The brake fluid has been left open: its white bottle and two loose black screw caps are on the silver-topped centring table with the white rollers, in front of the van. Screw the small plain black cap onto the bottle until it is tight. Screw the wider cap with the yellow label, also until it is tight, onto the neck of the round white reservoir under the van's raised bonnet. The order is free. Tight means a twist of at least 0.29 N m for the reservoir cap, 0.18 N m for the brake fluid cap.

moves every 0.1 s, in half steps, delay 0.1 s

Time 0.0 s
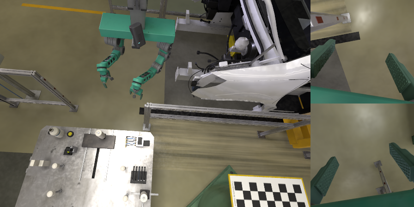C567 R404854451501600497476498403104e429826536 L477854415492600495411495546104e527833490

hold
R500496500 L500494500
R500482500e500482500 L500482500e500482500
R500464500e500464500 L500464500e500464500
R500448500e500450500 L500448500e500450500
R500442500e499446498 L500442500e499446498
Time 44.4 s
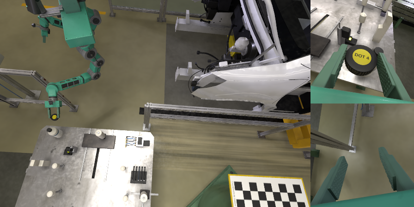C567 R244817545453587484468500595062e349813582 L311818345506544410400499493057e371828459

L471386522504494499500e436474456
L470386523504494499500e431468455
L470386523506494501500e426462456
L470384523506494501500e423454455
L470384523506494501500
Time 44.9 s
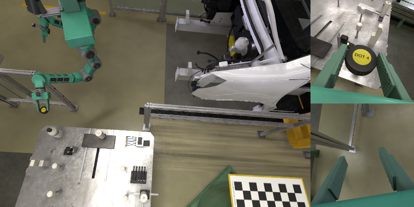C567 R244817545453587484468500595062e349813582 L304791351510547412401499488057e354820449

L470386523506494501500
L471386525504494499500
L473386524504494499500
L470388523504494499500
L473396521504494502500
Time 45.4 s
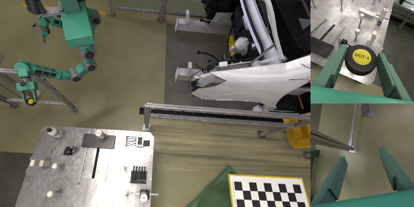C567 R244817545453587484468500595062e349813582 L297763357515551415402500483057e336803441

L476410519503496501500
L485436513503498501500
L490458510
L496480505
hold
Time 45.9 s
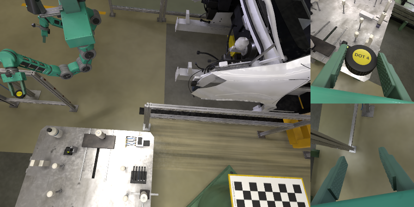C567 R244817545453587484468500595062e349813582 L293746360517553417402500480057e328791439

hold
hold
L499500498500498500500
B497501504
B487503516
L503500501 B474505532
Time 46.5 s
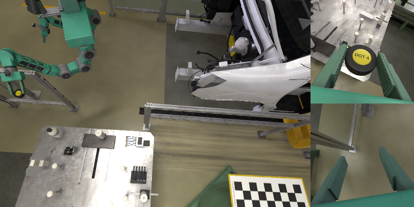C567 R244816544453587484467500594062e350813582 L294746360518553417402500479057e331790438

B462507548
B452508561
B446509568
B443509571
B445509569
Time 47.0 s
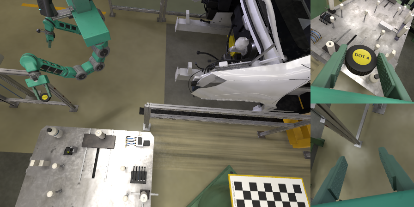C567 R265817525457587475449500586062e362813583 L351746354534553422408500460057e375790439

B450508563
B459507552
B470505539
B484503521
B493503510
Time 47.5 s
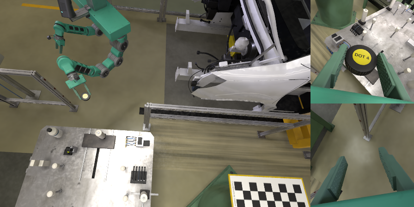C567 R289817511463587467434500575062e371813586 L406746360548553430418500443057e408791446

B491507515
B480515531
B467522548
B458528561
B453531569
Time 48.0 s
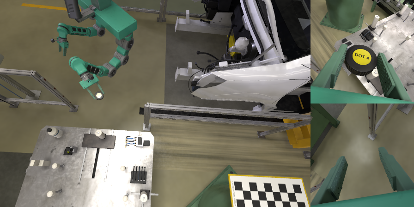C567 R304817501467587463426500567062e380813584 L436746363556553436425500434057e434790450

B451532572
B452530570
B457527562
B465523551
B475517537
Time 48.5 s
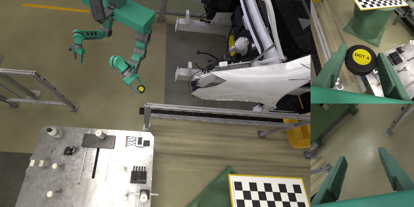C567 R344817484476587456412500548062e397813582 L506746382569553451442500418057e481791464

B487509520
B495505510
B495510516
B488521532
B480532549
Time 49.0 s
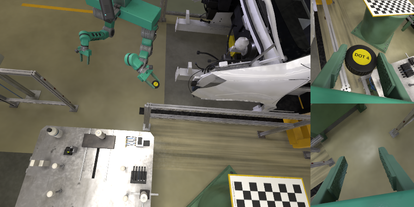C567 R357816478480587454408500540062e402813580 L526746390573553457449500414057e496790470

B474539561
B470543568
B469545571
B470545570
B472541565
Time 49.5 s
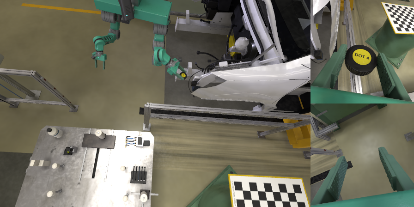C567 R402817465491587451402500518062e423813574 L587746418581553475470500404057e540791489

B477534555
B482526542
B490516525
B496508511
B499509512
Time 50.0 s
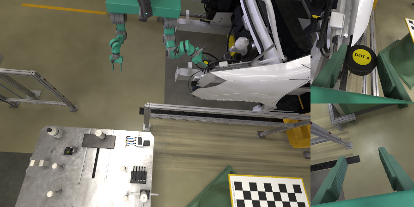C567 R434817462499587450400500502062e434813572 L623746444584553488486500401057e562790504

B498518525
B495532542
B492543557
B491551567
B490554571
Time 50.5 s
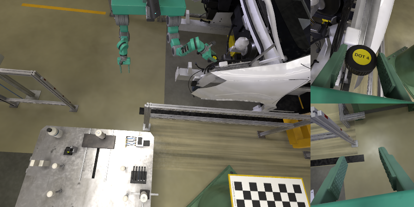C567 R462817456506587450401500489062e451813566 L652746465585553499499500400057e587791518

B490555571
B490551567
B492544559
B493536548
B496525532
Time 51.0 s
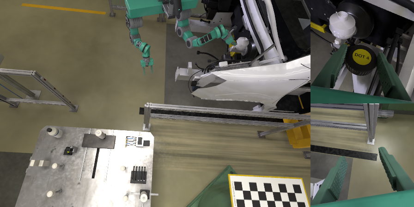C567 R515817458517587453406500466062e476813562 L698745511583553519523500403057e620791546

B498512515
hold
hold
hold
hold
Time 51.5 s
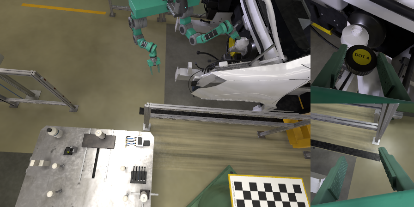C567 R523817459519587454408500462062e479813562 L704746520582553523527500404057e623790550

hold
hold
L508504504500496500500
L518510509502488499500
L536522517503478498500
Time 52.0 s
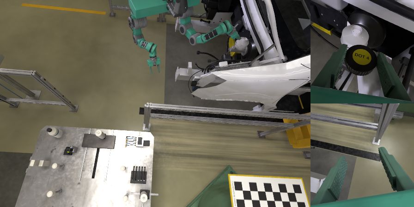C567 R523817460519587454408500462062e479813562 L705746521581553524528500404057e624790550

L552530523505468497500
L569540530507458493500
L580544535508450487500
L581544537510450483500
L578540536511454480500
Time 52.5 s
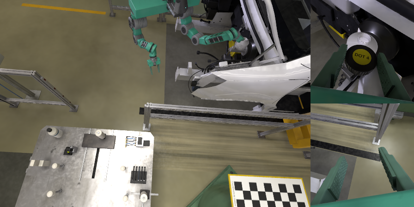C567 R523817460519587454408500462062e479813562 L720755527572547552558502418057e632788550

L567530534509462484500
L557522534506468491500
L550512534502472496500
L541512532500474500500
L527516522500478500500
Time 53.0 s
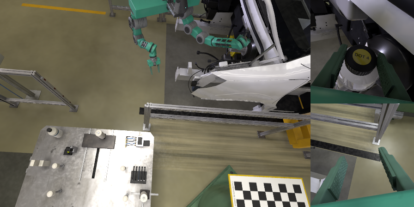C567 R523817460519587454408500462062e479813562 L735761536556537574580500440057e642779549

L512522511500484500500
L502524503500488500500
L499520503500492500500
L501512502500494500500
hold
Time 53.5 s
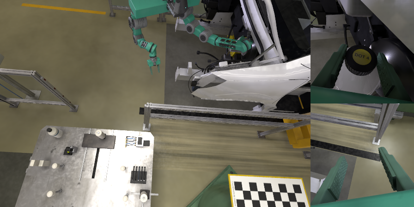C567 R523817459519587454408500462062e479813562 L737765538547537580586500449057e644776549

hold
hold
L503506501498514501500
L504506499498528501500
L506506498498548501500
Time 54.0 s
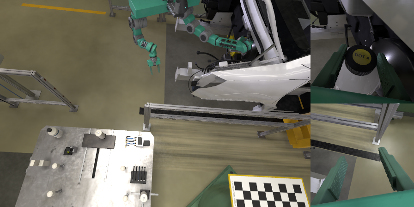C567 R523817459519587454408500462062e479813562 L737765538550537578584500446057e643780550

L508508497498558501500
L509506496498568501500
L508506494498568501500
L508506494500568500500
L505506494500568500500
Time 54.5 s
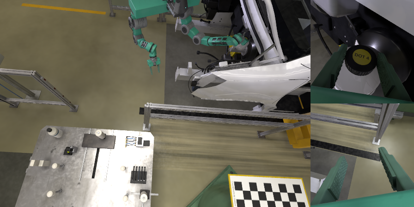C567 R523817460519587454408500462062e479813562 L739765536581537544548500412057e632800562

L505506494500570500500
L504506492500568500500
L503506493500568500500
L502506492500566500500e493530561
L502506492500568500500
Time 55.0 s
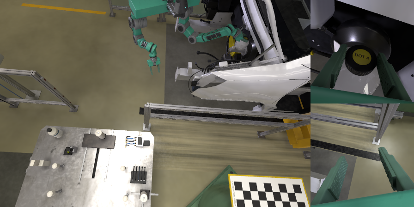C567 R523817460519587454408500462062e479813562 L739765534593537492492500400057e626810578

L500506493500566500500
L498506494500556500500
L499506496500540500500
L500506500500522500500
hold
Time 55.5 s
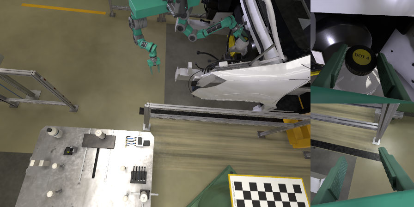C567 R523817460519587454408500462062e480813562 L738765532580537453449500414057e628811586

hold
hold
L501506502501500502515
L501506502501500502513
hold
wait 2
